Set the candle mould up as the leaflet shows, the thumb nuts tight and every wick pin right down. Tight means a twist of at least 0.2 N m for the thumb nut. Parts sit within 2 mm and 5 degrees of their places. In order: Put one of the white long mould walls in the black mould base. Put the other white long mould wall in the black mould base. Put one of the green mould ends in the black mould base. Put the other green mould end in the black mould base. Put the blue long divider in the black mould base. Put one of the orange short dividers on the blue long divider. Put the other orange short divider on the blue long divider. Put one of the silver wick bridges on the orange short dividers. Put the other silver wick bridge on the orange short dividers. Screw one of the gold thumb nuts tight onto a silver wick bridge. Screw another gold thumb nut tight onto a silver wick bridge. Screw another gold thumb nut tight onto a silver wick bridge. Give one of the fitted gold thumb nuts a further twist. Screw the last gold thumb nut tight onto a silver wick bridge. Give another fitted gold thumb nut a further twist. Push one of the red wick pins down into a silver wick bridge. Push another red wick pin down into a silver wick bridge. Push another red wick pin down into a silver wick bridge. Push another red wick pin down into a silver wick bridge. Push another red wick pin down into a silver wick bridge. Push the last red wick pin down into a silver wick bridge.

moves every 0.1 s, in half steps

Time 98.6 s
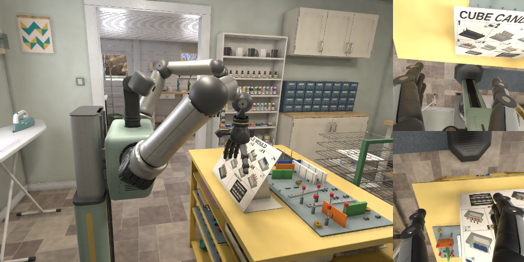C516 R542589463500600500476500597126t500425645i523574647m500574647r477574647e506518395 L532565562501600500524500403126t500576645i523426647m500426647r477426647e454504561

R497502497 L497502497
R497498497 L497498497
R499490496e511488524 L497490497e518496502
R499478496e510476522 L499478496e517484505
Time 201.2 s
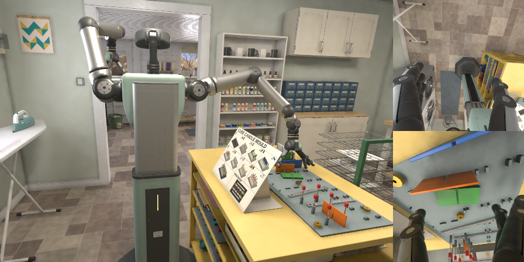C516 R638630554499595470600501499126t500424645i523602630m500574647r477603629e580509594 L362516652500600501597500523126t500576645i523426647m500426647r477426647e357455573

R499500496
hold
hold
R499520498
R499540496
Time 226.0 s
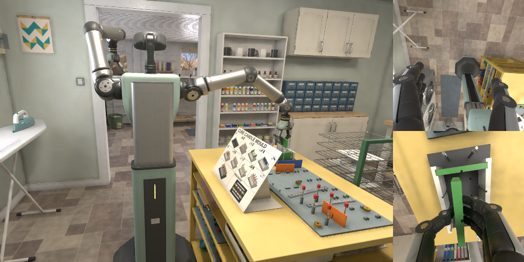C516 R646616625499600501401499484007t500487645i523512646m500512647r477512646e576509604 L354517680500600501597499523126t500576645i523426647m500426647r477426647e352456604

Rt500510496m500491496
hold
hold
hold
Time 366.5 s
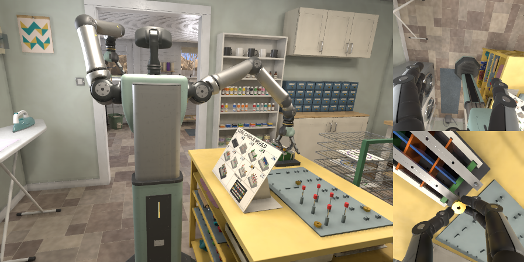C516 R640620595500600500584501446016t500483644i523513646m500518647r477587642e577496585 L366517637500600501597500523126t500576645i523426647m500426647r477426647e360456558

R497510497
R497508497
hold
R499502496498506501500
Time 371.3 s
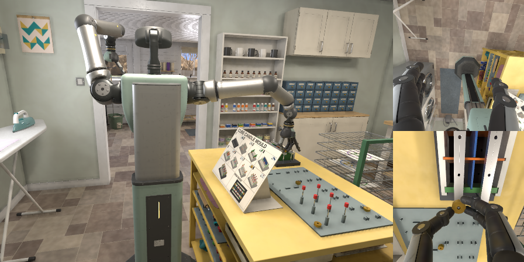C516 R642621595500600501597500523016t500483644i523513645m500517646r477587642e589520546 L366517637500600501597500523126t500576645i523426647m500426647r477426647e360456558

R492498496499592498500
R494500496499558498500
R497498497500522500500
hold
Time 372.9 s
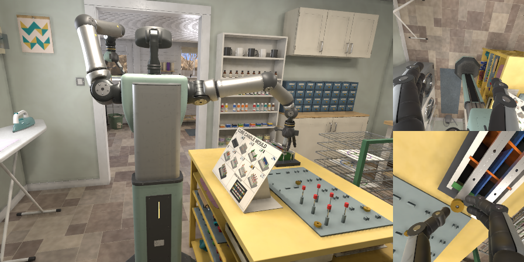C516 R644621596500600500555500584033t500474645i523522646m500524647r477595636e588515551 L366517637500600501597500523126t500576645i523426647m500426647r477426647e360456558

R497498503500386500500r500505496
R497500503500390500500r500504496
R497500503500388500500i500501500r500503497
R495500504500388500500r500503497
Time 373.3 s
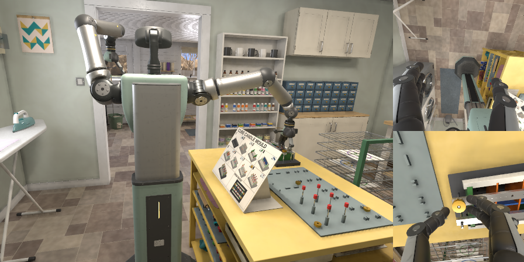C516 R644621597499600501474499596034t500473645i523524647m500525647r477599633e587509556 L366517637500600501597500523126t500576645i523426647m500426647r477426647e360456558

R493498505500388500500r500503498
R492498503500388500500
R492498501500388500500r500504496
R491500499500388500500r500502498
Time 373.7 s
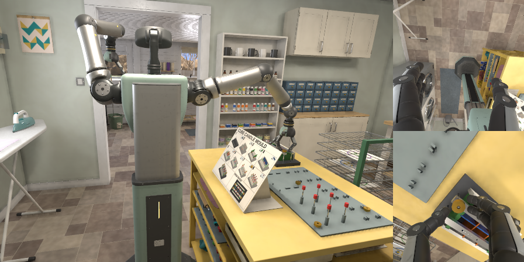C516 R643620598499600500410499545034t500473645i523525647m500525647r477601631e585504561 L366517637500600501597500523126t500576645i523426647m500426647r477426647e360456558

R490500497502388499500
R490498497502388499500
R492498495500390500500
R492498495500388500500
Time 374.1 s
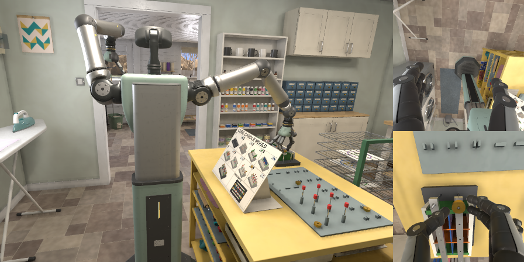C516 R641620598499600500407499464034t500473645i523525647m500525647r477602629e583499567 L366517637500600501597500523126t500576645i523426647m500426647r477426647e360456558

R491500493500386500500
R493498492500388500500e496508536
R494498489502386499500e497510537
R496498489502388499500e497512539
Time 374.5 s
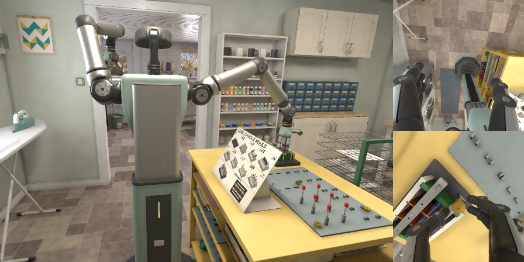C516 R640621598499600500465499406034t500473645i523525647m500525647r477602629e580496573 L366517637500600501597500523126t500576645i523426647m500426647r477426647e360456558

R498500488500388500500
R498500490500388500500
R498502490500396500500
R500500494502436499500
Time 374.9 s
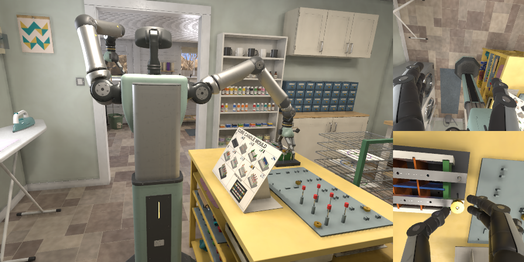C516 R640621596500600499545499411034t500473645i523525647m500525647r477602629e578496580 L366517637500600501597500523126t500576645i523426647m500426647r477426647e360456558

R499500496502476499500
hold
hold
hold
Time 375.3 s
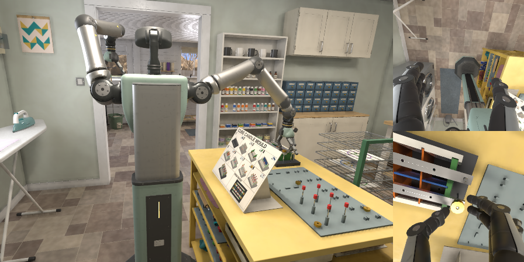C516 R640621596500600500555500416034t500473645i523525647m500525647r477602629e578496581 L366517637500600501597500523126t500576645i523426647m500426647r477426647e360456558

hold
Rt500504500i500496500m500496500
R499500496500502500500t500507500i500493500m500493500
Rt500510500i500490500m500490500
Rt500502500i500498500m500499500
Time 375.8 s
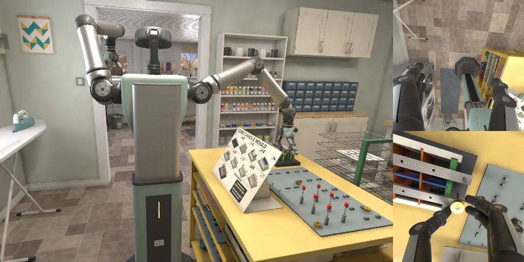C516 R640621596500600500554500416023t500478645i523519647m500519647r477602629e578496581 L366517637500600501597500523126t500576645i523426647m500426647r477426647e360456558

Rt500505499i500496499m500496499r500498502
Rt500508497i500495498m500495498r500494505
Rt500508497i500495498m500495498
R499500496500508500500t500506498i500498499m500497499r500494505
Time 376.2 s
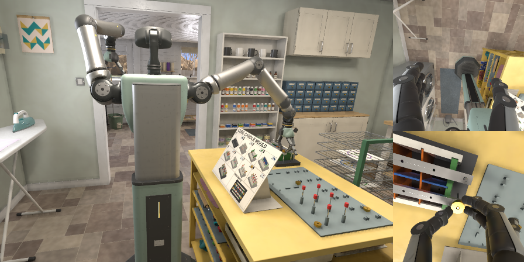C516 R640621596500600500554500416018t500481645i523514645m500517646r477598633e578496581 L366517637500600501597500523126t500576645i523426647m500426647r477426647e360456558

R497500499500548500500t500506498i500499500m500496499r500494505
R498498501500590500500t500507497i500499499r500493505
R499498503500610500500t500508497i500498499m500495498r500493505
R501500504498614501500i500497499m500494498
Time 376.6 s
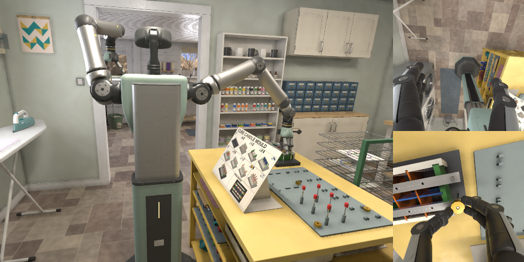C516 R640621597499600500502500400018t500481644i523513645m500517646r477591639e580496576 L366517637500600501597500523126t500576645i523426647m500426647r477426647e360456557

R501500504497616499500t500510497i500496499m500492498r500494504
R503498503499616498500
R504498501500614500500t500509497
R506500500500614500500m500492497r500499500
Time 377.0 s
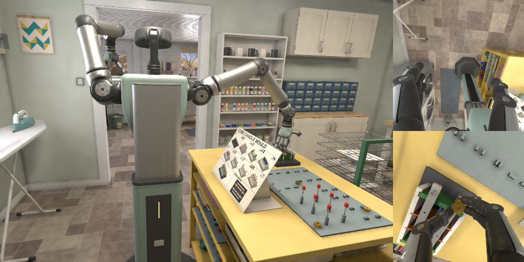C516 R640621598498600500426499433017t500482644i523513645m500517646r477586642e582498569 L366517637500600501597500523126t500576645i523426647m500426647r477426647e361456558

R508500497500614500500
R507500495500614500500
R507500495498614501500m500491497r500497501
R506500494498616501500r500495502
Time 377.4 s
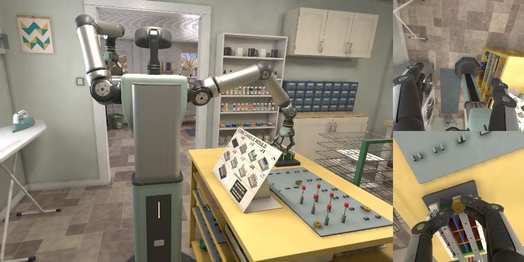C516 R642621599498600501401498512017t500482644i523513645m500517646r477585642e585503563 L366517637500600501597500523126t500576645i523426647m500426647r477426647e360456558

R505500492500614500500
R505500492500614500500r500495502
R503500490500614500500
R502500489499612498500
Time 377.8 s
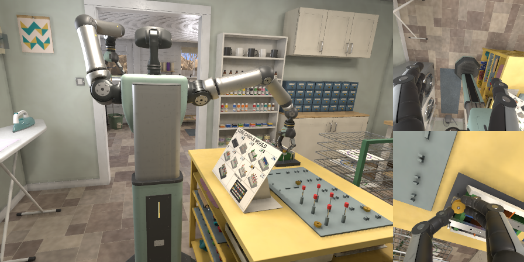C516 R643621598498600502443497582017t500483644i523513645m500517646r477579644e587508557 L366517637500600501597500523126t500576645i523426647m500426647r477426647e360456558

R500500489499614498500
R500500489500614500500
R498500490502614499500
R496500489502614499500
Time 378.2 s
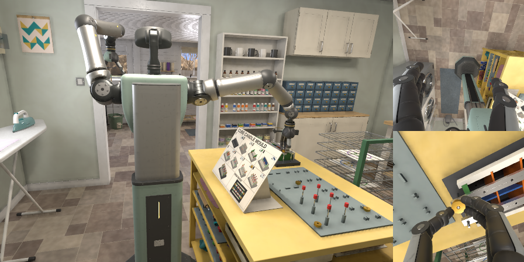C516 R644621596500600502525498597016t500483644i523513645m500517646r477578645e588513551 L366517637500600501597500523126t500576645i523426647m500426647r477426647e361456558

R495500491500612500500
R495500491500612500500
R494500494499614498500
R492500495500616500500
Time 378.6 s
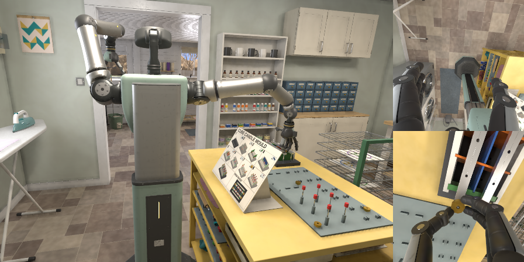C516 R643621595501600501589498546016t500483644i523513645m500516646r477578645e588518547 L366517637500600501597500523126t500576645i523426647m500426647r477426647e361456558

R490500497502614499500
R491500499502606499500
R493500498500564500500
R497500499500524500500
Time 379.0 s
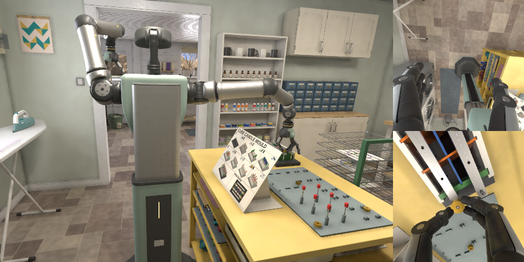C516 R641621594501600500597499478016t500482644i523513645m500516646r477578645e589523544 L366517637500600501597500523126t500576645i523426647m500426647r477426647e361456558

hold
hold
Rt500506498i500497499m500494498
R499500498500496500500t500502500i500499500m500498500
Rt500499500i500501500m500501500
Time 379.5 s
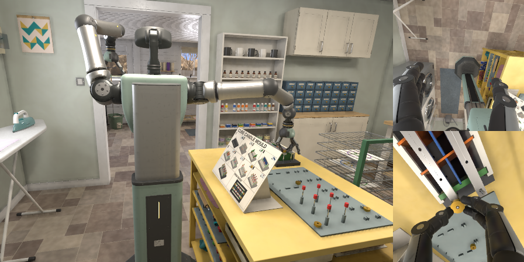C516 R641621595501600499597499477017t500482644i523513645m500516646r477578645e589523545 L366517637500600501597500523126t500576645i523426647m500426647r477426647e361456558

R499500498502488499500
R502498499502450499500i500501500m500501500
R504498499500410500500t500500499i500502500m500501500e503498533
R506498498500390500500t500498499i500503500m500503500
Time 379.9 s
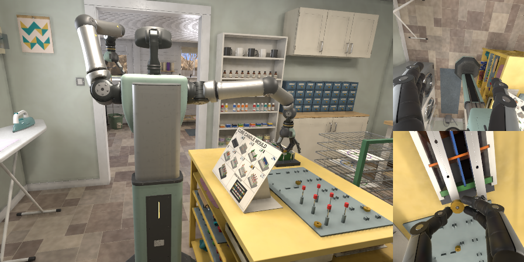C516 R642621595501600500599499512020t500479645i523514645m500517646r477578645e589521545 L366517637500600501597500523126t500576645i523426647m500426647r477426647e361456558

R506498498500388500500t500494500i500508501m500507500r500508496
R504498501500386500500t500493500i500508501m500507500r500516491
R501500502500388500500t500495500i500507501
R499500503500388500500t500498500i500505500r500513492
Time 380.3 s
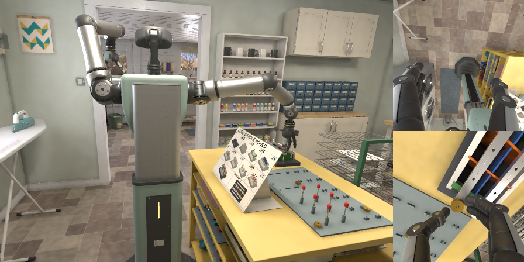C516 R644621596501600502556498582033t500474645i523522646m500524646r477590638e588516549 L366517637500600501597500523126t500576645i523426647m500426647r477426647e361456558

R499500504500388500500i500503500r500510493
R498500505500388500500r500508494
R497500503500388500500r500506495
R495500504500388500500
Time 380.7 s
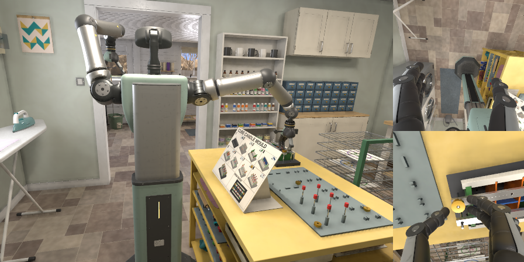C516 R644621597499600502477498597034t500473645i523525646m500525646r477600631e587511554 L366517637500600501597500523126t500576645i523426647m500426647r477426647e360456558

R492498503500388500500
R492498503500386500500
R494498500502386499500
R491500499500390500500
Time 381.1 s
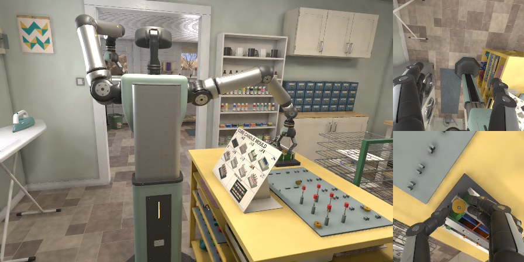C516 R643621598498600501412497547034t500473645i523525646m500525646r477602630e586505560 L366517637500600501597500523126t500576645i523426647m500426647r477426647e360456558

R491498499500390500500
R490498497500386500500
R490498497502388499500
R492498495502388499500
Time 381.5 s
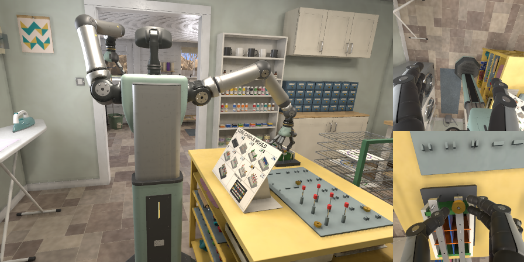C516 R641621599497600499406497466034t500473645i523525646m500525646r477602630e583501566 L366517637500600501597500523126t500576645i523426647m500426647r477426647e360456558

R491498493500388500500
R492500490500390500500
R494500489500388500500
R497500491502388499500
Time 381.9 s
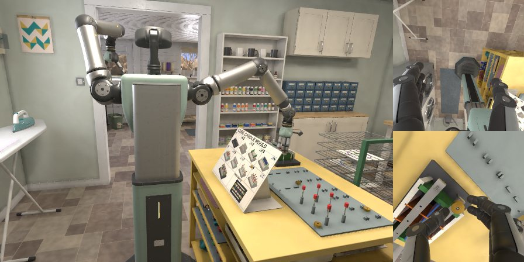C516 R640621597498600498463497407034t500473645i523525646m500525646r477602630e581497574 L366517637500600501597500523126t500576645i523426647m500426647r477426647e360456558

R497500491502388499500
R498500488500386500500
R498500490500396500500
R498500494502436499500
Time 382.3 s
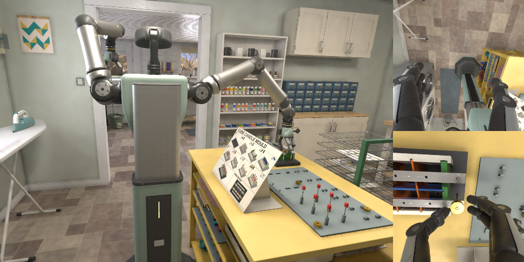C516 R640621596500600498542498409034t500473645i523525646m500525646r477602630e578496581 L366517637500600501597500523126t500576645i523426647m500426647r477426647e360456558

R498500494502476499500
hold
R499498496500500500500
hold
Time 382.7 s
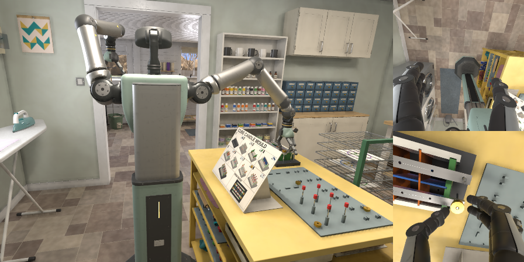C516 R640621596500600499552499414034t500473645i523525646m500525646r477602630e578496582 L366517637500600501597500523126t500576645i523426647m500426647r477426647e360456558

hold
R497500497t500501500m500499500
R497502497t500504500i500496500m500495500
Rt500508500i500493500m500492500
R499500496t500511500i500490500m500489500
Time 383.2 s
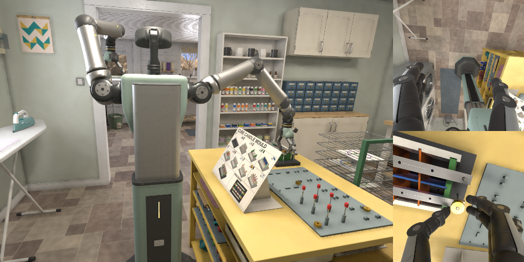C516 R640621596500600499552499414028t500476645i523522646m500522646r477602630e578496582 L366517637500600501597500523126t500576645i523426647m500426647r477426647e360456558

Rt500501500i500500501m500499500
Rt500504499i500498500m500498499r500498502
Rt500505498i500498499m500497498r500494505
R499500496500508500500
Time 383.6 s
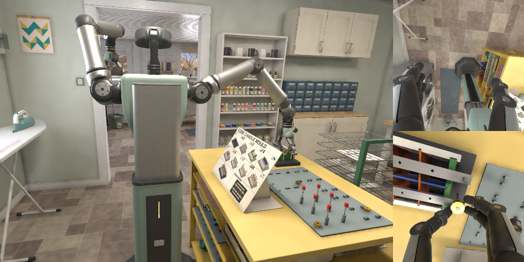C516 R640621596500600499552499414020t500479645i523518646m500518646r477601631e578496582 L366517637500600501597500523126t500576645i523426647m500426647r477426647e360456558

R497500499500546500500t500507498i500495499m500495499r500494505
R499500503499588498500t500508498i500496499m500495499r500494505
R499500504499610498500t500509497i500496499m500494499r500493505
R501500504500612500500t500509497i500497499m500493498r500493505
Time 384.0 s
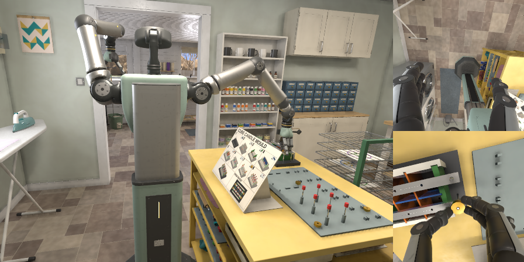C516 R640622597500600498499498400019t500481644i523513645m500517646r477593637e579496577 L366517637500600501597500523126t500576645i523426647m500426647r477426647e360456557

R503500503500612500500m500492498
R503500503500614500500t500509497i500497499m500491497r500495503
R504500501500614500500
R506500500500614500500t500509497
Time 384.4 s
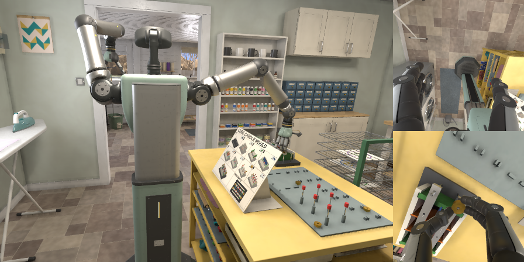C516 R640622598498600499426498433018t500482644i523513645m500517646r477587641e582499570 L366517637500600501597500523126t500576645i523426647m500426647r477426647e360456558

R506500498500614500500m500490497r500497502
R505500496499612498500
R507500495499614498500
R506500494500612500500
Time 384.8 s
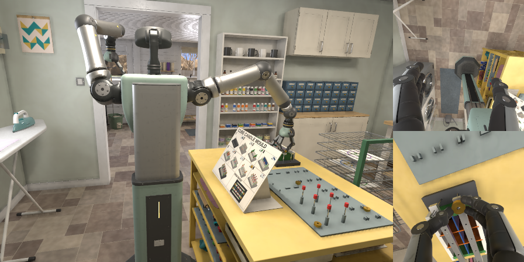C516 R642622599498600501401498512018t500482644i523513645m500518646r477584643e585503563 L366517637500600501597500523126t500576645i523426647m500426647r477426647e360456558

R505500492500612500500i500496499r500501499
R505500492500612500500
R503500490500612500500
R503500490500614500500r500498501
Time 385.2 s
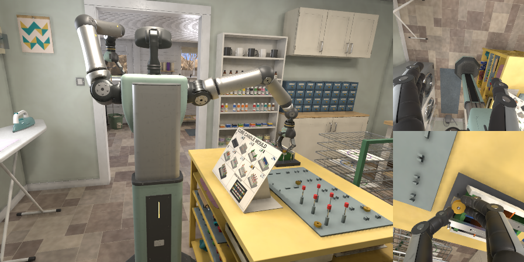C516 R643622598498600502442497582017t500482644i523513645m500518646r477585642e587508557 L366517637500600501597500523126t500576645i523426647m500426647r477426647e360456558

R500500489500614500500
R500500489499610498500e512546498
R498500490499612498500
R497500491500614500500
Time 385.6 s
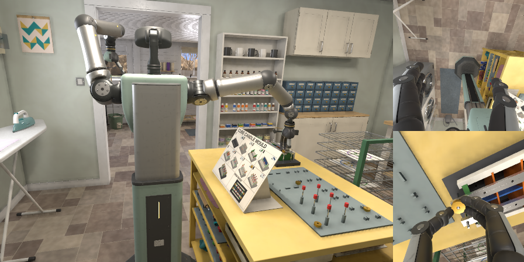C516 R644622596500600502523498597017t500482644i523513645m500517646r477583643e588514551 L366517637500600501597500523126t500576645i523426647m500426647r477426647e360456558

R494500489500614500500
R495500491500612500500
R493500492500612500500
R492500495502612499500
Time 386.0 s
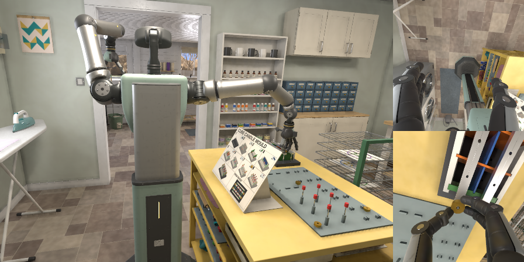C516 R643622595501600501587499548017t500482644i523513645m500517646r477583643e589519546 L366517637500600501597500523126t500576645i523426647m500426647r477426647e360456558

R490500495502616499500
R490500497500606500500
R493500498500566500500
R497500499500524500500
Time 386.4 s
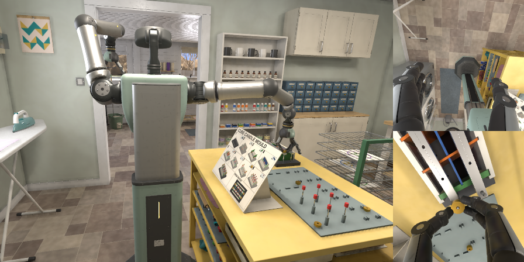C516 R641622595501600500598499480017t500482644i523512645m500516646r477583643e589523544 L366517637500600501597500523126t500576645i523426647m500426647r477426647e360456558

hold
hold
Rt500507498i500498499m500493498r500499500
R499500496500496500500t500502499i500499499m500498499
R499500496500494500500t500499500i500501500m500501500r500501500
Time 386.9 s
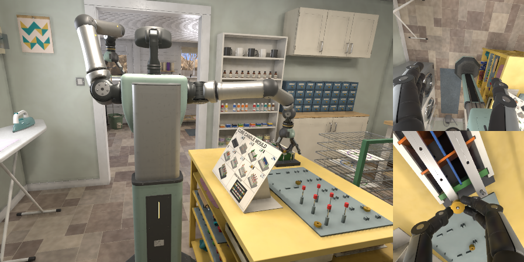C516 R641622595501600500598499479017t500481644i523513645m500516646r477581644e589523544 L366517637500600501597500523126t500576645i523426647m500426647r477426647e360456558

R499500496500488500500r500501500
R501500497502450499500t500499500i500501500m500501500
R503500497502410499500i500501500m500501500
R505498496500392500500t500498500i500503500m500503500
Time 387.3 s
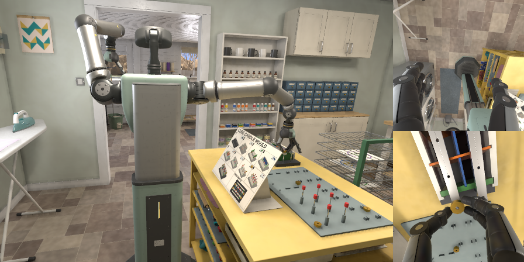C516 R642622595502600501599498514021t500479645i523514645m500518646r477583644e589521545 L366517637500600501597500523126t500576645i523426647m500426647r477426647e360456558

R504498499500388500500t500494500i500509501m500507500r500506496
R503500501500388500500t500492500i500509501r500513491
R501500504500388500500t500495500i500508501r500515490
R501500504500386500500t500498500r500512491
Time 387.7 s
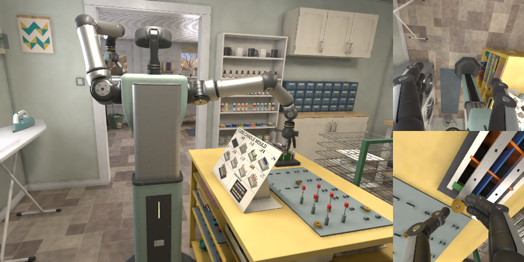C516 R643621596500600502555498584033t500473645i523522646m500524646r477593637e588515549 L366517637500600501597500523126t500576645i523426647m500426647r477426647e360456558

R499500504500388500500r500509493
R497500503500388500500
R497498503500388500500
R495498504500386500500r500504497
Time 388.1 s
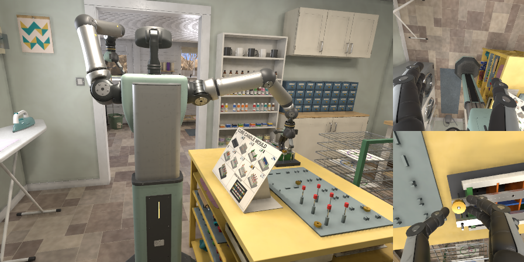C516 R644621597499600502475498597034t500473645i523524646m500524646r477600631e587510555 L366517637500600501597500523126t500576645i523426647m500426647r477426647e360456558

R495500504500388500500
R492500503502388499500
R492498501502386499500e498502541
R491498499500388500500
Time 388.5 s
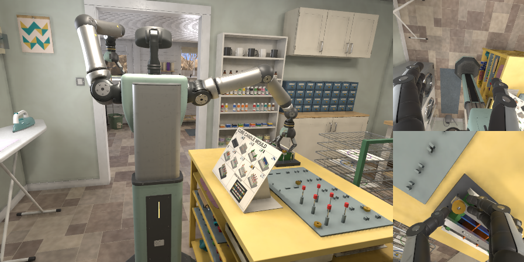C516 R643622598497600501411497546034t500473645i523524646m500525646r477602629e586506560 L366517637500600501597500523126t500576645i523426647m500426647r477426647e360456558

R491498499500388500500
R490498497500386500500
R490500495502388499500
R492500495502388499500
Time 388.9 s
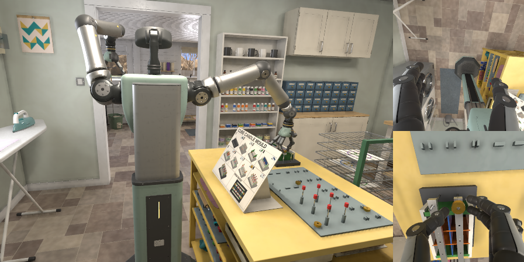C516 R641622599497600499407497464034t500473645i523524646m500525646r477603629e584501566 L366517637500600501597500523126t500576645i523426647m500426647r477426647e361456558

R493498492499386498500
R495498491499390498500
R494500489500390500500
R496500489500388500500i500501500
